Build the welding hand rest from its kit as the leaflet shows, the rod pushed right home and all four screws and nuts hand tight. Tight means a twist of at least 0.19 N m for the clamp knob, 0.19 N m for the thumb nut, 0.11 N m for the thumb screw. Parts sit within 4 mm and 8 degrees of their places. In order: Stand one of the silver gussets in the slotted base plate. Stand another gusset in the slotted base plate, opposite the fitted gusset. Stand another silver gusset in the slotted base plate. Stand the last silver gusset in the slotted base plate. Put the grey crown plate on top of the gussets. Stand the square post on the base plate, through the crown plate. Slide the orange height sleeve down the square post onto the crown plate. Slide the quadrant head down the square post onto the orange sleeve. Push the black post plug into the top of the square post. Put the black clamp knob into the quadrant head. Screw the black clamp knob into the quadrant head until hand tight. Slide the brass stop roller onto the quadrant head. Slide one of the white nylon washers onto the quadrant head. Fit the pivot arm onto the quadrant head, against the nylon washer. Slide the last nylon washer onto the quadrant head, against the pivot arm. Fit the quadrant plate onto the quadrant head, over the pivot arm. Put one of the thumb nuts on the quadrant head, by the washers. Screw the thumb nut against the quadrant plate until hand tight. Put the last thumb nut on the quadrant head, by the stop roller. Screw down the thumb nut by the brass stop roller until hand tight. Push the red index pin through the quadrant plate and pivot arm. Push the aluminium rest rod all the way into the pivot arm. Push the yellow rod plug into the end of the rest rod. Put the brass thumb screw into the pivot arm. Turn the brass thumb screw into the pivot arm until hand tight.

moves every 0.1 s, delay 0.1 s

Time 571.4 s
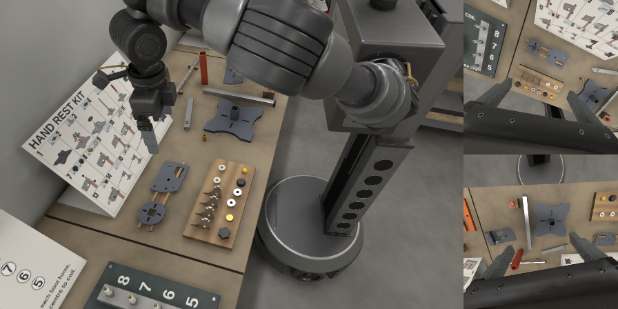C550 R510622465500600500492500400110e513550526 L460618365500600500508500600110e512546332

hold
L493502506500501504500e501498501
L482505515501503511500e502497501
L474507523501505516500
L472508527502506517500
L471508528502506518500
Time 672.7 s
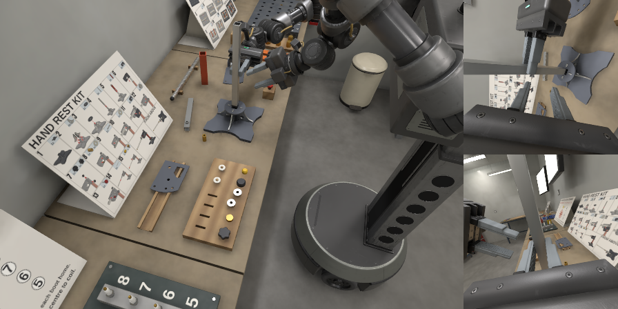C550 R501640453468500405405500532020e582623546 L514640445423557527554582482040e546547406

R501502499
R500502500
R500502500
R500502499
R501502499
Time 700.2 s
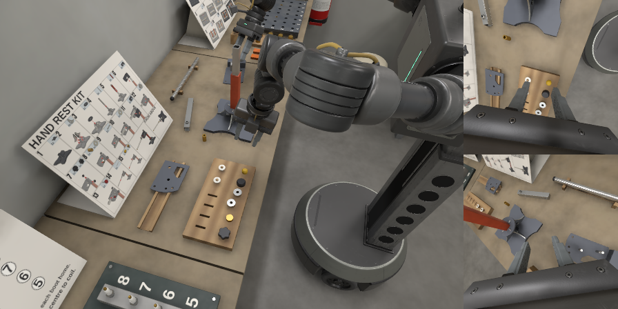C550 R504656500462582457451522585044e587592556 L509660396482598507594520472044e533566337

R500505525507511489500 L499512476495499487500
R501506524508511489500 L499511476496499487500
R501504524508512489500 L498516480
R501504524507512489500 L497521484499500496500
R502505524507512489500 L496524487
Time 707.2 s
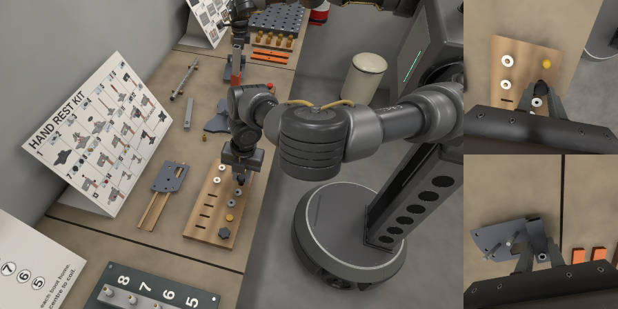C550 R506684541500600500511500599027e566602520 L506682378500600500596500473026e530585329

hold
hold
R501496500 L501498500
R501492500499500501500e501496501 L501493500e501494501
R500485500e500489500 L501487500e501487501
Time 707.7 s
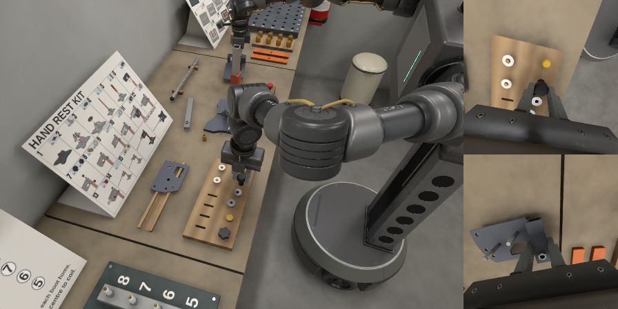C550 R506684541500600500511500599027e567601521 L507681378500600500596500473026e531585329

R500478499e500481499 L500481500e500480501
R501473499499500500500e500474500 L501476500e500475500
R501469499e500470501 L501470499e501472499
R501466500e500468502 L501467499e501471499
R500467500e500469502 L501469500e501472499
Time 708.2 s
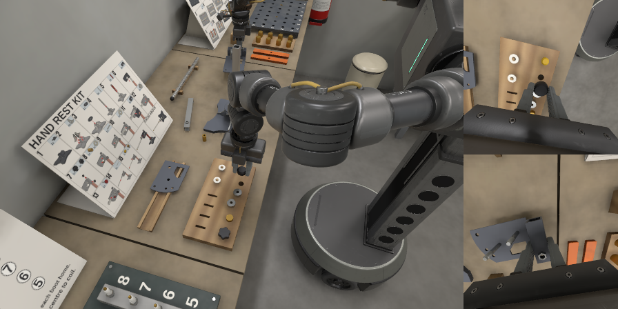C550 R506674541500600500511500599027e566593520 L506671378500600500596500473026e531575329

R500470500e500472501 L501473500e500474500
R500472499e500473501 L501475500e500474500
R500473499e500474501 L500475500e500475500
R500474500e500474501 L501476500e500475500
R501474500e500475501 L501475500e500476500
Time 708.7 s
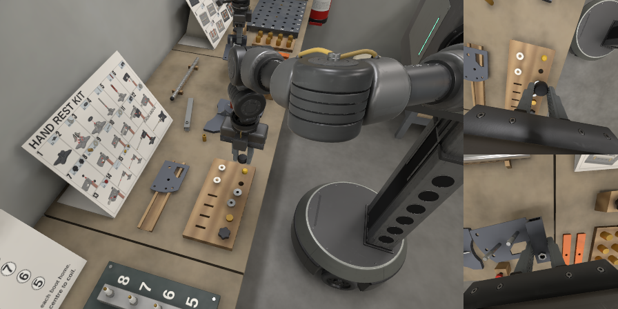C550 R506660541500600500511500599027e567579520 L506657378500600500596500473026e531562329

R501473500e500474501 L501475500e500475500
R500471499e500473501 L501474500e500474500
R500473500e500473501 L501475499e500475500
R500473499e500474501 L501475499e500475500
R501476499e500476501 L500478499e500477500
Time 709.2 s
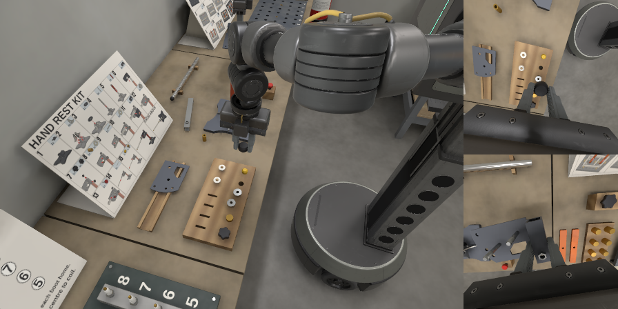C550 R506648541500600500511500599027e567567520 L507645379500600500596500473026e531550329

R500481499e500480500 L500483500e499480501
R501488500 L501490500
hold
hold
hold
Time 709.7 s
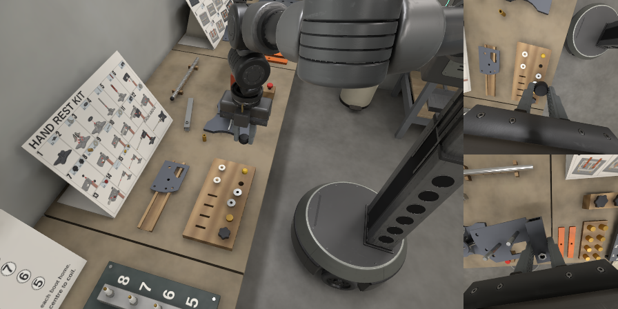C550 R506641541500600500511500599027e567560521 L507639378500600500596500473026e531543330

hold
hold
R498499504504498502500
R496501509509495503500
R494501510512493504500
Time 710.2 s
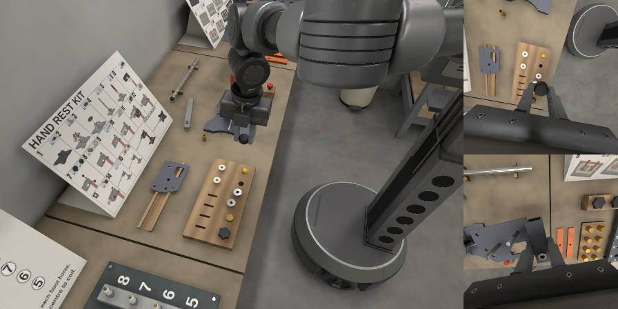C550 R505642542499600504509496600027e567559521 L507639378500600500596500473026e531543329

R493499509511493505500
R491497506511493506500
R490496504510493507500e503496510
R488496501510493508500 Le500499500
R488496500509493509500e505494514
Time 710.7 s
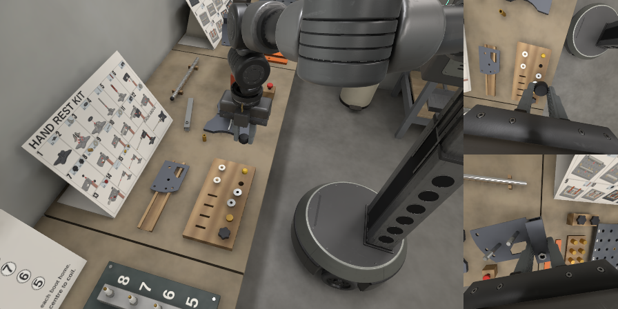C550 R501642545489597523499477597027e568557524 L507638379500600500596500473026e530542330

R488496497509493509500 Le501504499
R487491495508493510500e505488512
R489494491507493511500 Le501504499
R487490489506493512500
R489493487505494512500
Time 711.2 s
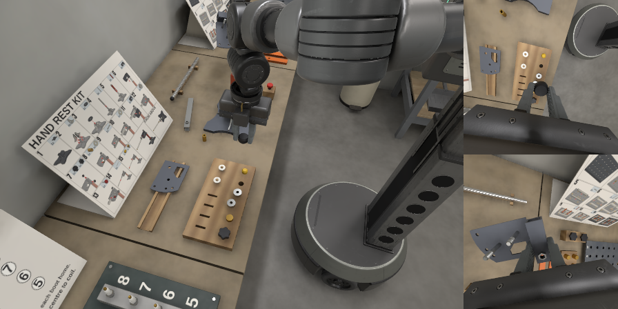C550 R495640544470589535493462592027e570554530 L506639378500600500596500473026e530542330

R488489486504495512500
R490490484503495513500
R491489482503494514500
R492488480502495514500
R493487479501495514500
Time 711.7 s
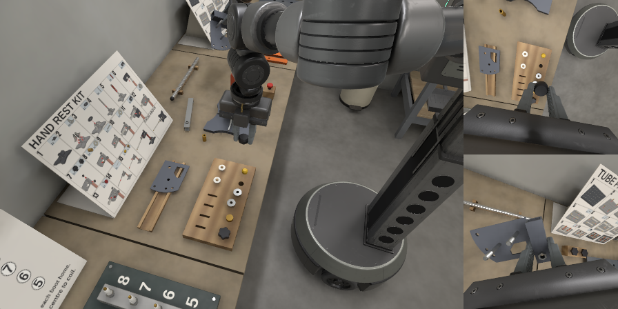C550 R489637537449577537494453588027e573552535 L506639378500600500596500473026e531543329

R495487478501496514500
R497487479500496514500
R499487478499497514500
R500485478498497515500
R502484477498497515500
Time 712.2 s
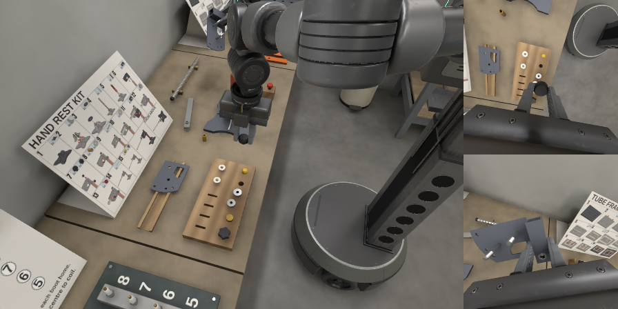C550 R487631526430563534499452588027e574551538 L506639378500600500596500473026e531543329

R504483477498498515500
R507483477497498515500
R509482478496499514500
R510482480495499514500
R511481479495499515500
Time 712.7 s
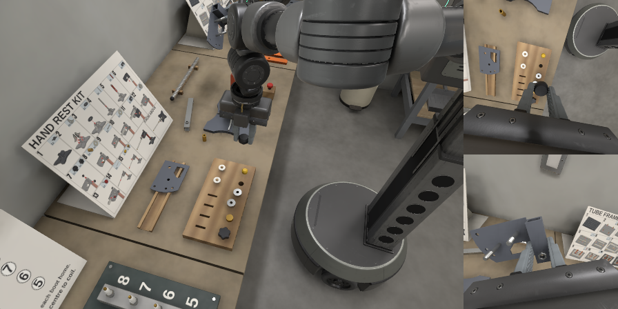C550 R489623515416546529508457590027e576551541 L506639378500600500596500473026e531543329

R512482480494500515500
R514482481494501514500
R515483484494501514500
R517483485493501514500
R520483487493502513500
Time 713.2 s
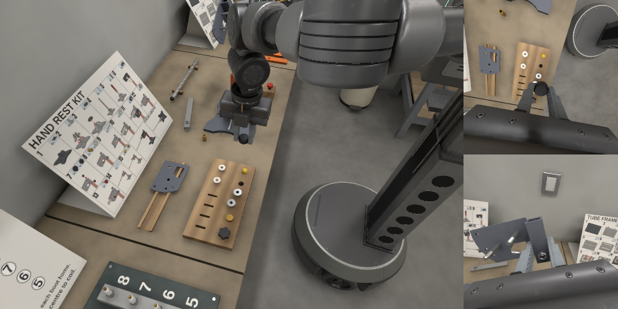C550 R496616507407527526517469593027e577552542 L506639378500600500596500473026e531543329

R522482488492502513500
R523482491492503513500
R522480492493503513500e499500498
R524482493492503512500
R526482494492504512500
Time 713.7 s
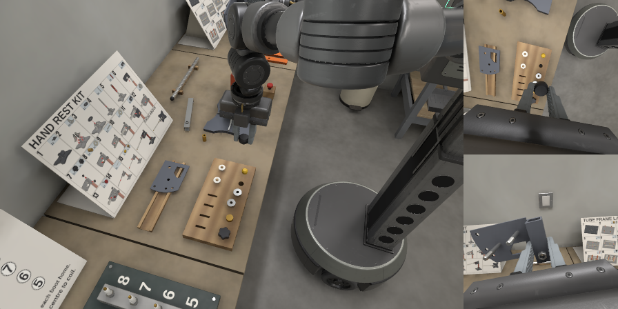C550 R506607502405511528526485595027e576550542 L507639378500600500596500473026e531543329

R527482497491504512500
R524485497492504511500
R511490483495503508500
R495495466
R485499455
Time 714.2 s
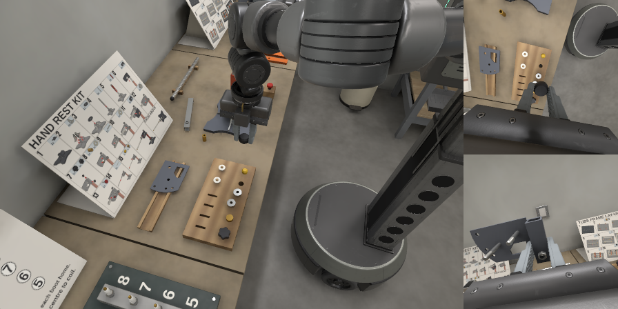C550 R516601497406500533533501594027e576554542 L507638379500600500596500473026e531543329

R484500454
R485500454
R487499455
R487498457
R486499456
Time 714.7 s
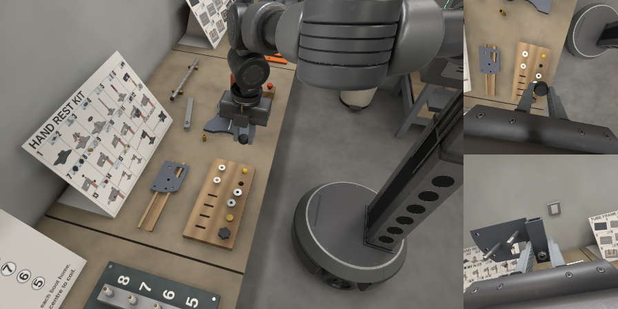C550 R508602476406500534534500594027e569565527 L506639378500600500596500473026e531543329

R484498456
R485498458
R490499468
R495501479
R497501486
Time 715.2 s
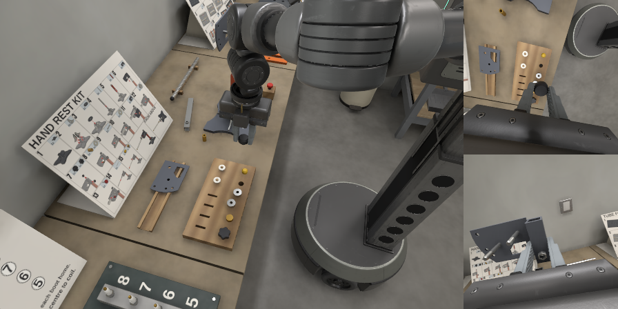C550 R501602457406500533533500594027e565571510 L506639378500600500596500473026e531543329

R497502489
R498504493
R499506496
R501507499
R502506500
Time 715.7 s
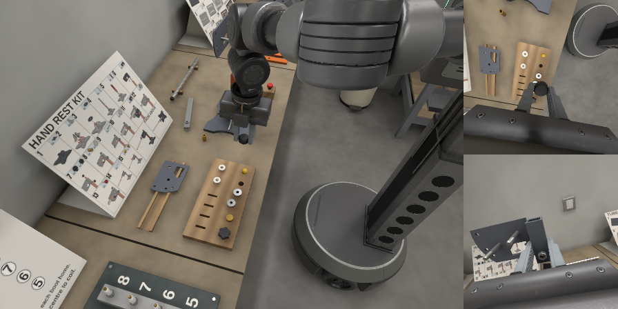C550 R500604454406500533533500594027e564573505 L506639378500600500596500473026e531543329

R502503501
hold
hold
hold
hold
hold
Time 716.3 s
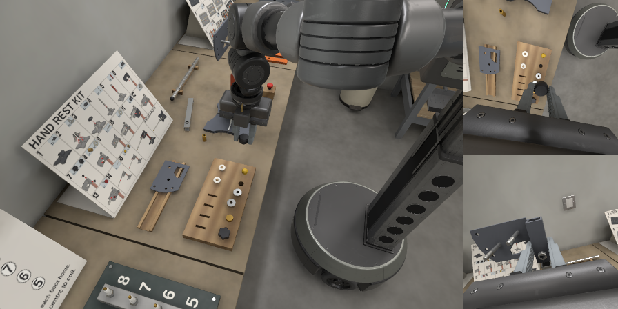C550 R500606454406500533533500594027e564573505 L506639378500600500596500473026e531543329

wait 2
R501499500
R501501500
R501503500
R502504500
R502503500
R502502500
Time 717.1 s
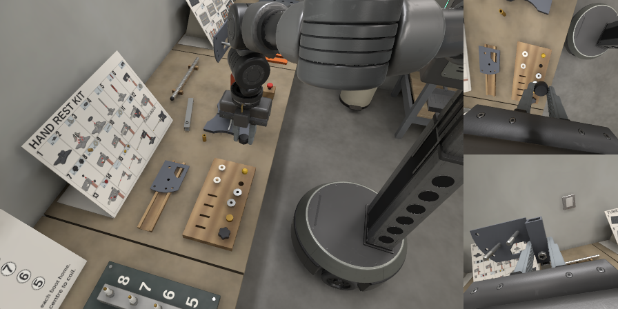C550 R500607454406500533533500594027e564574504 L506639378500600500596500473026e531543329

R501501500
hold
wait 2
R501499500
R501500500
R501501500
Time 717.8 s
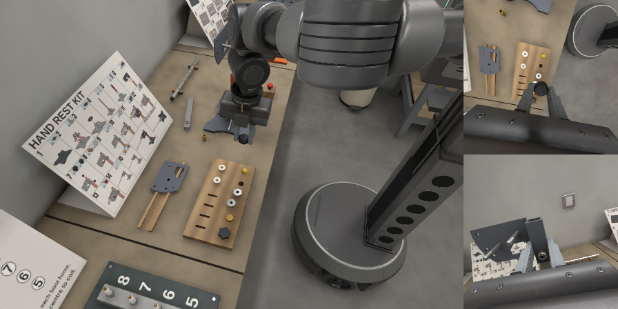C550 R501609454406500533533500594027e564574504 L507639378500600500596500473026e531543329

R501501500
R501501500
hold
R501501500
R501501500
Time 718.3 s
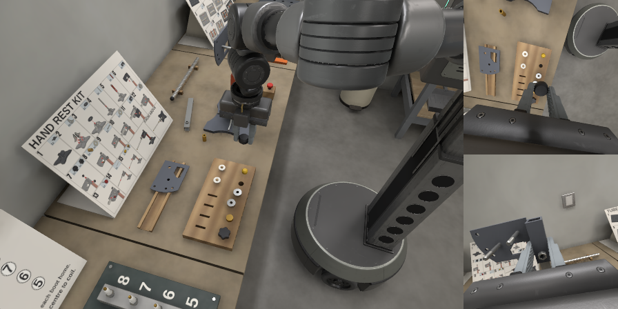C550 R501610454406500533533500594027e564574503 L507639378500600500596500473026e531543329

R501501500
R501500500
hold
hold
hold
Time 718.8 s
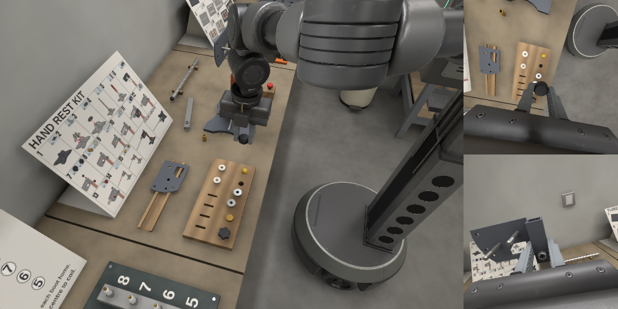C550 R501611454406500533533500594027e564575503 L507639378500600500596500473026e531543329

R501501500
R501503500
R501505500
R501504500
R501505501
R502505501
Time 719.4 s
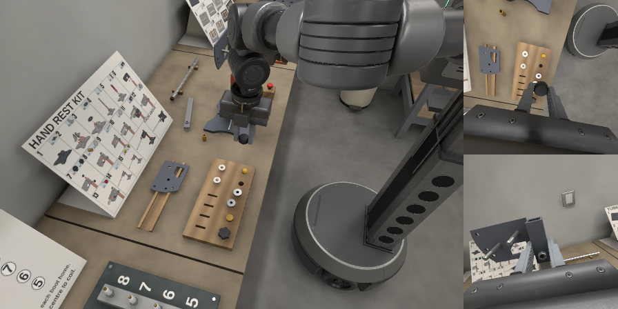C550 R501613454406500533533500594027e564575502 L506639378500600500596500473026e531543329

R502509501
R501511500
R501513500
R501513500
R501513500
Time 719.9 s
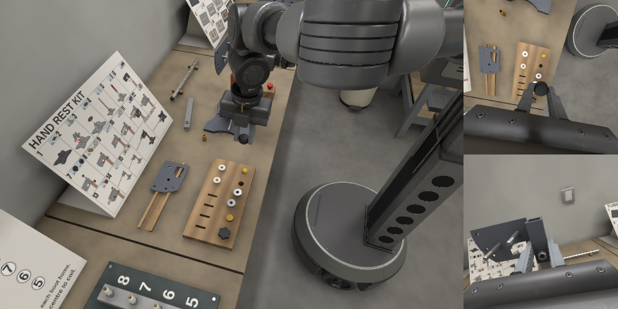C550 R501618454406500533533500594027e565577500 L507639378500600500596500473026e531543329

R500514500
R500514499
R501514499
R501513500
R501513501
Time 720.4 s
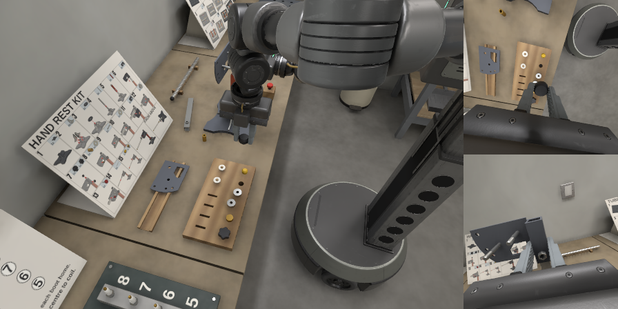C550 R500626454406500533533500594027e565580497 L507639378500600500596500473026e531543329

R501510501
R501508500
R501506500
R501505499
hold
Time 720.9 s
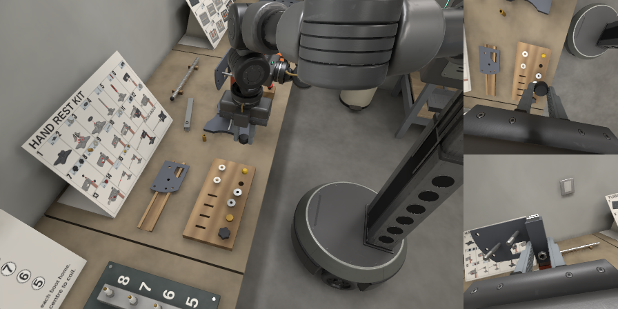C550 R500631454406500533533500594027e566583495 L507639378500600500596500473026e531543329

R501500500
hold
hold
R501500500
R501501500
R500502500
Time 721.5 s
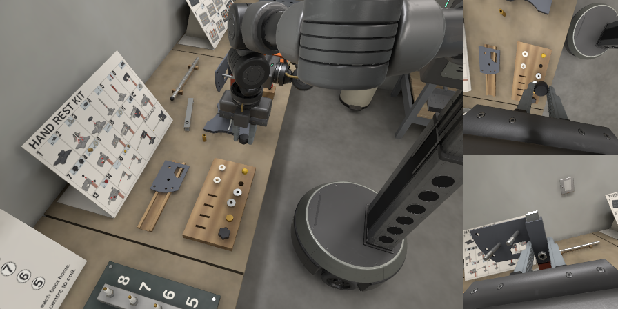C550 R500633454406500533533500594027e566584494 L507639378500600500596500473026e531543329

R500501500
R501501500
R501502500
hold
hold
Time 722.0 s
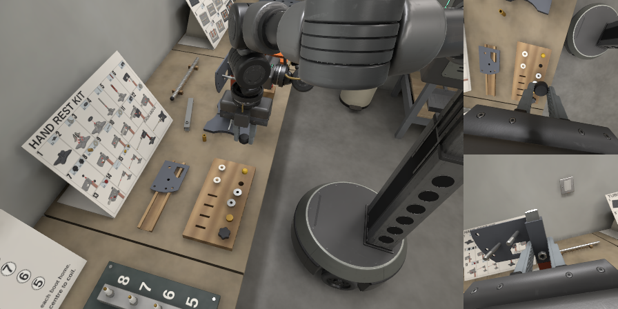C550 R500633454406499533533500594027e566584494 L507638378500600500596500473026e531543329

R501503500500499499515
R500503500500499499513
hold
hold
hold
R501499500
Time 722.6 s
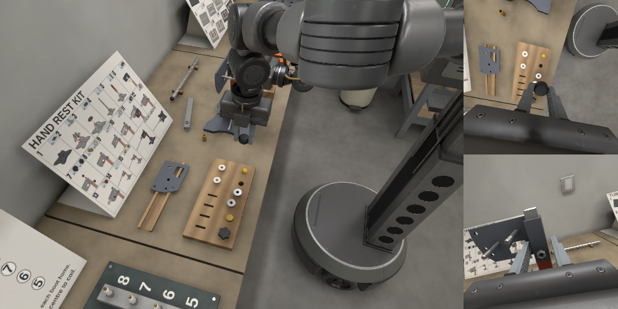C550 R500634454405500532532500595040e566584494 L507639378500600500596500473026e531543329

R501498500
R501497500
R501498500
R507499498
R513499496
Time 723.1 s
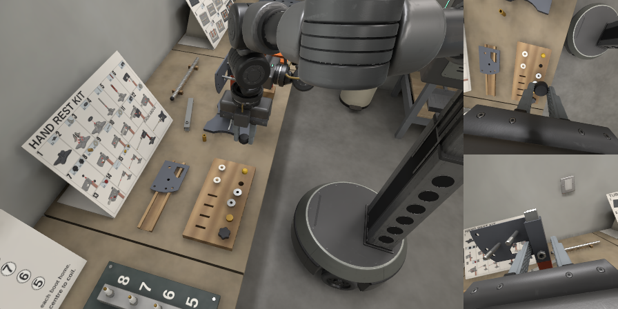C550 R501633454405500532532500595040e566584494 L507638378500600500596500473026e531543329

R518500494
R519501494
R519501494
R517500495e501502497
R511500497
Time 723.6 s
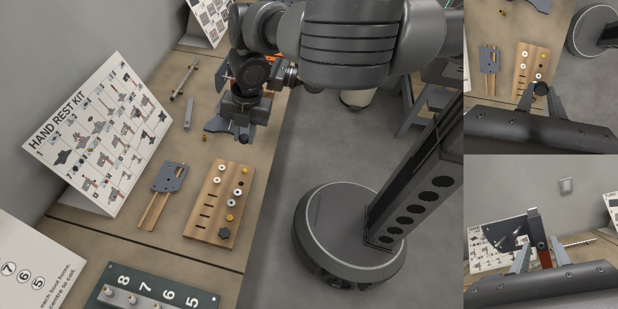C550 R509633451405500532532500595040e566586494 L507638378500600500596500473026e531543329

R505500499
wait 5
R500500500
hold
hold
L495488510
R500500500 L489476520
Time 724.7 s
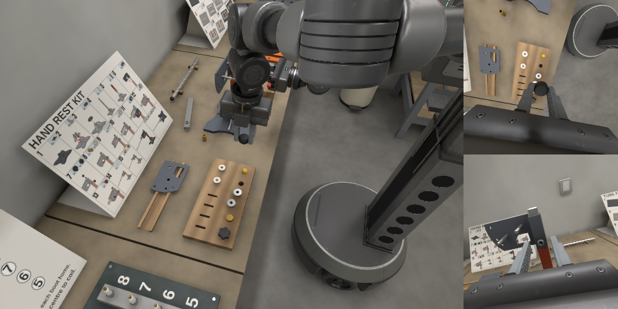C550 R511634450405500532532500595040e567586494 L507638378500600500596500473026e531542329

L486468527500501500500
L487469527500502500500
L486469526
L486468525500502500500
L485468525e499479527
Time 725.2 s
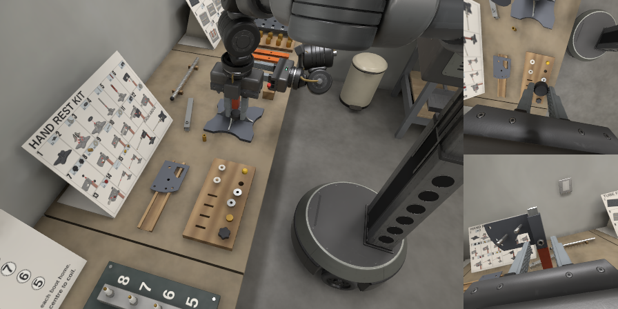C550 R511634451405500532532500595040e567586494 L501625389500600500596500471026e528535339

L486468525500501500500e501475530
L485468526500501500500e503472531
L487469527500502500500
L494478533
L501488539
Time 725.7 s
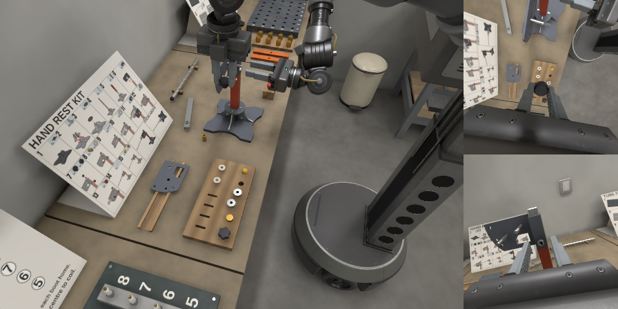C550 R511634451405500532532500595040e567586494 L493610402500600500595500469026e528524354

L505495543
L506497543
L508497543e501497536
L509496543
L508495543e507492539
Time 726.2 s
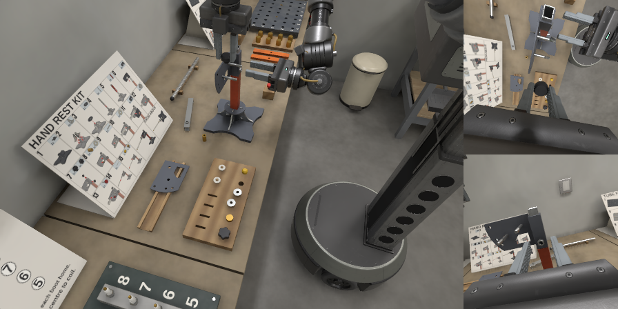C550 R511634450405500532532500595040e567586494 L495606421500600500595500468026e528522371

L508495543
L507495543e510495541
L507497542
L506501534
L506506526
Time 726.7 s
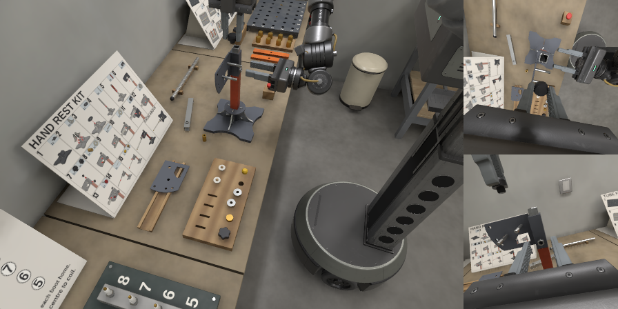C550 R511634450405500532532500595040e567586494 L499604442500600500595500468026e532520391

L506509520
L505509516
L504507510
L502507505
L500506501
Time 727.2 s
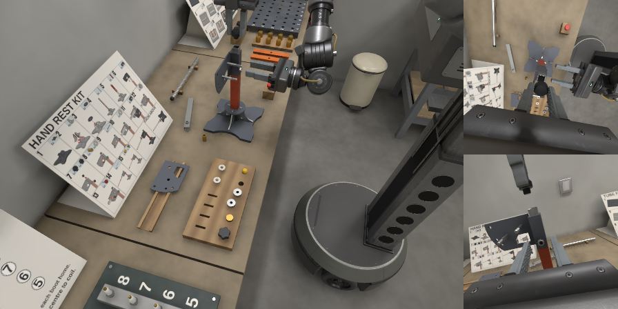C550 R511634450405500532532500595040e567586494 L501608452500600500595500468026e533524400

L499506500
L499504499
hold
hold
hold
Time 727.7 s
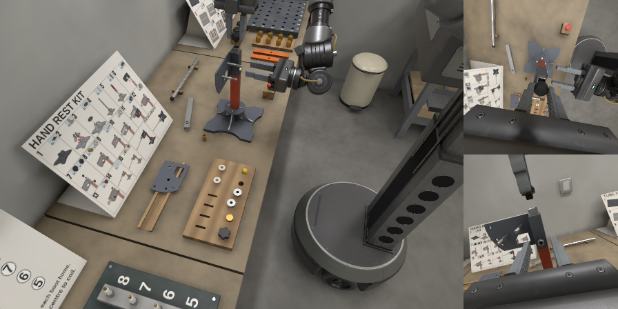C550 R511634450405500532532500595040e567586494 L501610452500600500595500468026e532525400

hold
L500502500
L500505500
L500506500
L501506500
L501506500
L501506500
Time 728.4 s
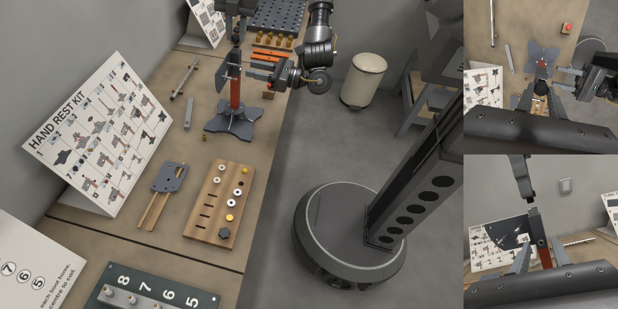C550 R511634450405500532532500595040e567586494 L501612452500600500595500468026e532526400

L500504500
L500503500
L500502500
L501502500
L500502501
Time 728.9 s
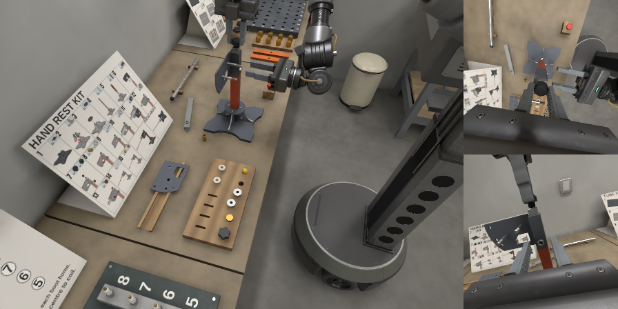C550 R511634450405500532532500595040e567586494 L501614452500600500595500468026e531528400

L500503501
L500503501
L500504500
L500503500
hold
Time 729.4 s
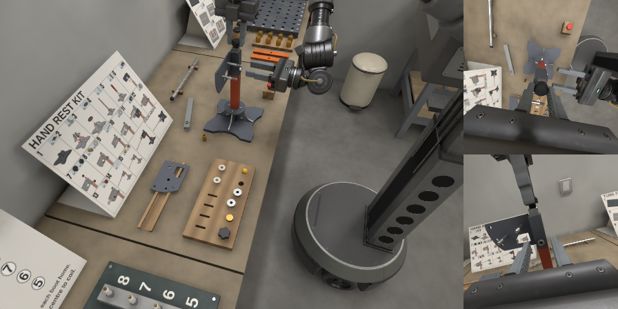C550 R511634450405500532532500595040e567586494 L501615453500600500595500468026e531528401

hold
L500503500
hold
L500504501
L500505501
L500505500
L500505499
hold
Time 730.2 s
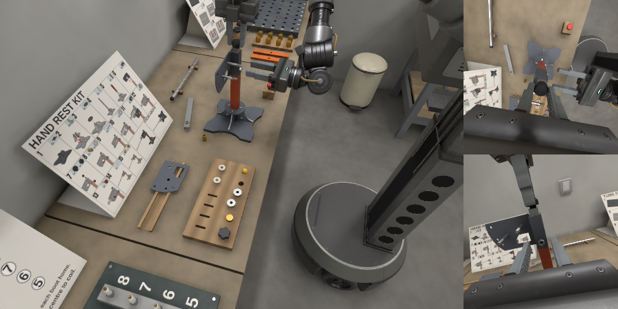C550 R511633450405500532532500595040e567586494 L501616453500600500595500468026e531529401

L500505500
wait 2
L500506500
L500507499
L499508499
L499509499
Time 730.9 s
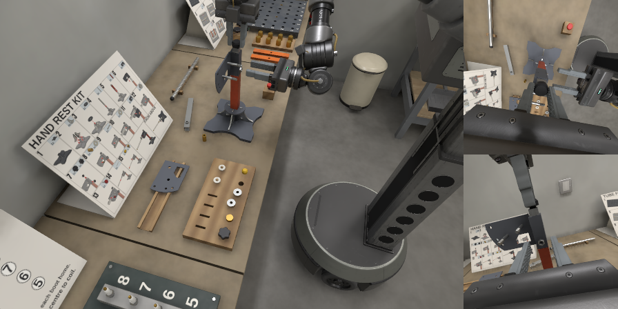C550 R511633450405500532532500595040e567586494 L501616453499600500595501468026e531529400

hold
hold
L500507500
hold
L500508500
L499509500
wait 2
L499507499
L499505499
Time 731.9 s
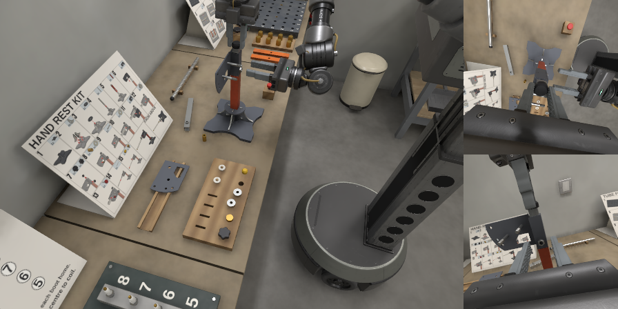C550 R512633450405500532532500595040e567586494 L501617453500600500595501468026e531530401

L499503499
L499501500500500500518
hold
L500501500
hold
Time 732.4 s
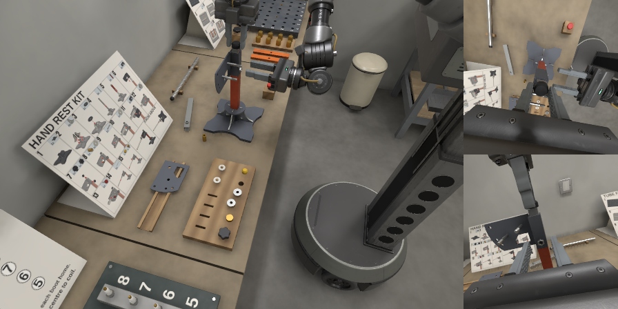C550 R511634450405500532532500595040e567586494 L501617453500600500595500468038e531530400

hold
hold
hold
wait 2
Re498495496
Re497491494
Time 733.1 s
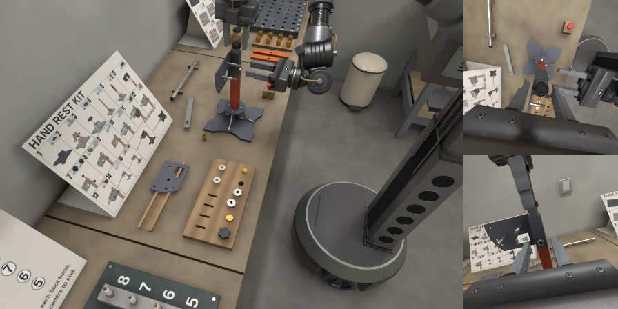C550 R511634450405500532532500595040e567586494 L501617453500600500595500468044e531530400

hold
Re498493493
R501500502500500500470 L500499500
R505500514 L500493500
R510501529 L501485500
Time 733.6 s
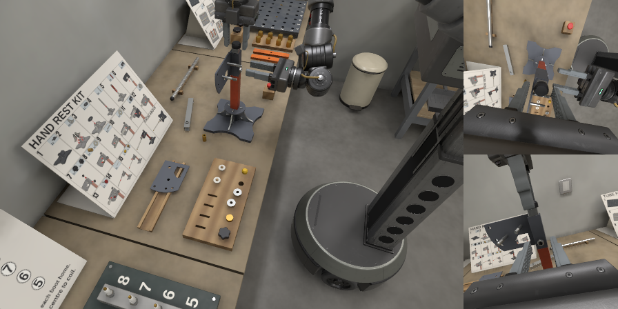C550 R511634451405500532532500595030e565582491 L501617452500600500595500468044e531530400

R513500540 L501481501
R514500541 L501482499500500500503
R509506531499499494500 L496487486e501488488
R502513518499498487500 L490493471
R499517509499496483500 L486497460
